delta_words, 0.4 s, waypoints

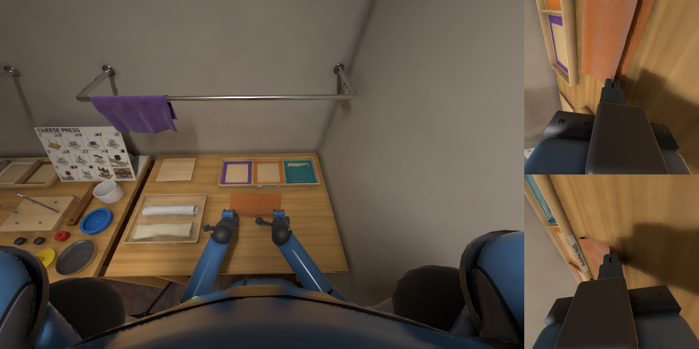R 73 809 360, 0 71 70, 0 70 -71, 2. L -147 808 360, 0 71 71, 0 71 -71, 2. Base. Camera 832, 0 80 59, 100 0 0

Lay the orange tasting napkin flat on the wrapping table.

R right 0 tipaway 0 open 15 L right 0 tipaway 0 open 15 B500500500
